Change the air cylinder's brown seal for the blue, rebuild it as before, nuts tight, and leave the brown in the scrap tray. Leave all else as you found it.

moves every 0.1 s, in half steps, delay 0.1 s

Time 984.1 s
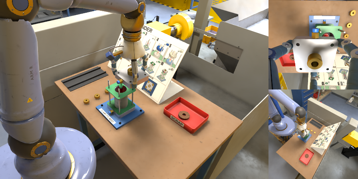C539 R499608397500600500480500598101t500445646i554533646m452530646e447526337

R472496521
R474496519500500500500
R474496517
R476494514
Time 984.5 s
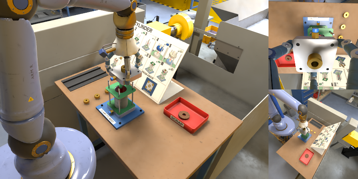C539 R493608401500600500480500598101t500445646i554533646m452530646e447526338

R481498510
R485502508
R491506507
R498508502
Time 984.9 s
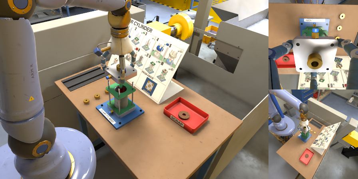C539 R490609403500600500480500598101t500445646i554533646m452530646e446526338

R500504500
hold
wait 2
R500498498
R500500500
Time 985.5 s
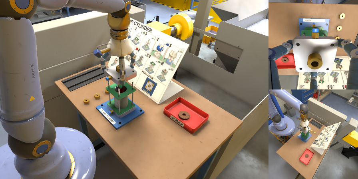C539 R490610404500600500480500598101t500445646i554533646m452530646e446526338

R500502500
R500502500
R500502500
R500502500
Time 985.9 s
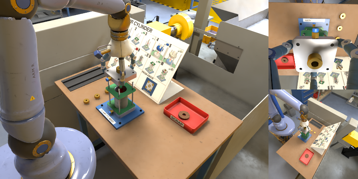C539 R490611404500600500480500598101t500445646i554533646m452530646e447526339

R500502500
R500500500
R500500500
R500502498
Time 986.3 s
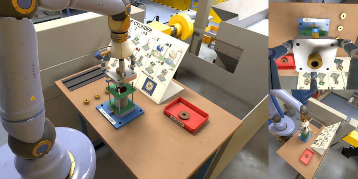C539 R490612404500600500480500598101t500445646i554533646m452530646e447526339

R500502498
R498502500
R498502500
R500502498
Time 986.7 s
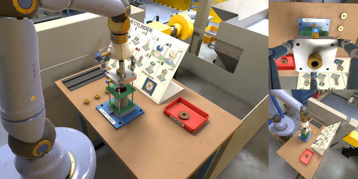C539 R490614404500600500480500598101t500445646i554533646m452530646e447526339

R500502498
R500502498
R500502498
R502502500
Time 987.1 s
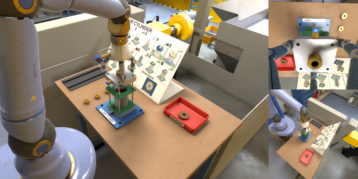C539 R490615404500600500480500598101t500445646i554533646m452530646e448526339

R500502500
R500502498
R500502498
hold
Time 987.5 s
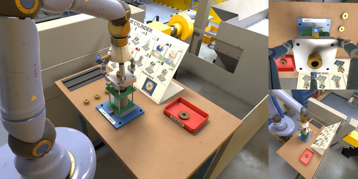C539 R490616403500600500480500598101t500445646i554533646m452530646e448526340

hold
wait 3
R498498500
R498500500
R500502500
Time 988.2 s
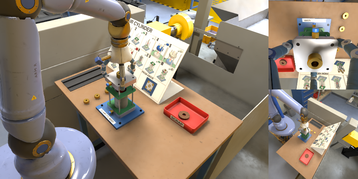C539 R490617404500600500480500598101t500445646i554533646m452530646e448526340

R502502500
R500502498
R498502498
R498502500
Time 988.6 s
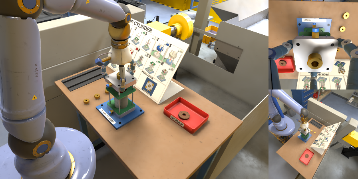C539 R490619404500600500480500598101t500445646i554533646m452529646e448526340

R500502500
R500502498
R498502498
R498502498
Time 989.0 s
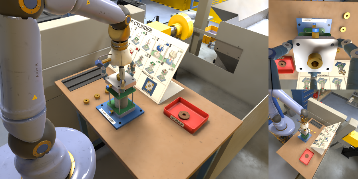C539 R490620403500600500480500598101t500445646i554533646m452529646e449526340

R500504498
R500504498
R500502500
R500502500
